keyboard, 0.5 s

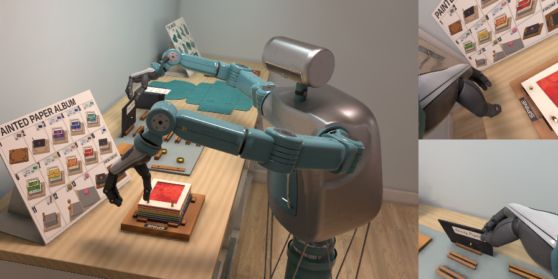R -236 593 1946, -10 77 -63, -99 0 16, 0, tips 15 40 124, 21 53 125, 4 53 125. L -135 596 1139, 20 98 0, 98 -20 1, 50, tips 15 -14 124, 21 -79 125, 4 -79 125. Base. Camera 717, 3 35 93, 100 -9 0

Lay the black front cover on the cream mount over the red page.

R> d22 r49 s46 e1 l5 L> x1
